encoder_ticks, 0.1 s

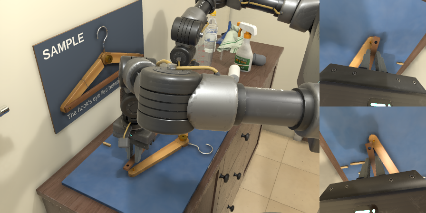R joints 101 14 -113 101 -70 2 96, 521 -126 58, 7 -4 -100, -98 19 -8, 15. L joints 99 22 -111 90 -69 5 57, 579 181 60, 7 -4 -100, 98 -19 8, 15. Torso joints 680. Camera 328 781 675, 23 -80 -56, -96 -27 0
3195,2212,765,3194,1247,2074,3143,15,3169,2304,789,3068,1265,2105,2692,15,680

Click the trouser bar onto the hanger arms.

3213,2222,738,3240,1269,2073,3173,0,3166,2302,795,3101,1261,2097,2723,0,679
